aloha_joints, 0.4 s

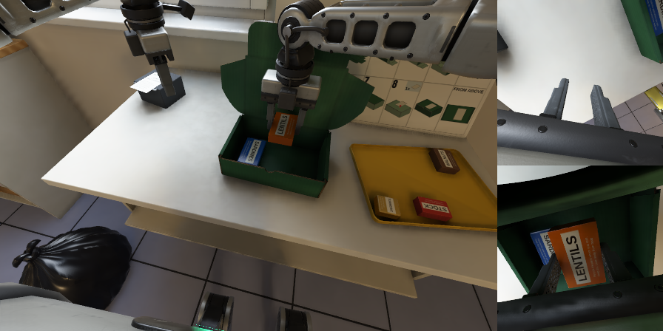R joints 99 8 -104 69 -77 81 -113, 506 -6 111, 0 0 -100, -12 -99 0, 55. L joints 97 44 -87 78 94 -99 -19, 520 273 181, 0 0 -100, -80 -60 0, 34. Torso joints 360. Base. Camera 115 13 428, 63 11 -77, 17 -99 0
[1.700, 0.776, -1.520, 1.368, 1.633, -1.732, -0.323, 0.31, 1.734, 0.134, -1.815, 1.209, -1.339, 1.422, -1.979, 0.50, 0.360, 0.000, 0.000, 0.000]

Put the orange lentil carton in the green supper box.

[1.700, 0.776, -1.520, 1.369, 1.633, -1.732, -0.323, 0.31, 1.612, 0.111, -1.868, 1.162, -1.414, 1.318, -1.991, 0.41, 0.360, 0.000, 0.000, 0.000]
